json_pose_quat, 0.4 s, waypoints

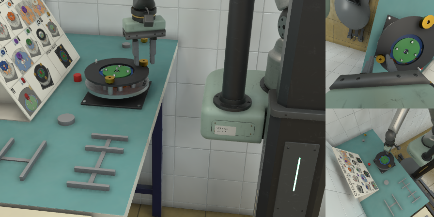R 165 399 92, 0 0 -100, -40 92 0, 34. Camera -1028 182 614, 86 12 -49, 14 -99 1
{"arm": {"position": [0.165, 0.399, 0.092], "rotation": [0.001, -0.204, 0.979, -0.001], "gripper": 0.034}}

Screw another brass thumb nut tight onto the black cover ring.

{"arm": {"position": [0.165, 0.400, 0.091], "rotation": [0.002, -0.417, 0.909, -0.001], "gripper": 0.005}}
